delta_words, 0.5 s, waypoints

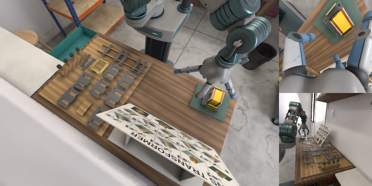R 274 501 271, 0 100 0, -48 0 -88, 89, tips 0 -54 157, 124 0 138, 0 54 157, -124 0 138. Base. Camera 617, 1 91 42, 100 -1 0

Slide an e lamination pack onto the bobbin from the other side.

R left 207 up 1 away 16 cw 2 close 8t500503501i500500500m500497500r500500500 B500500500
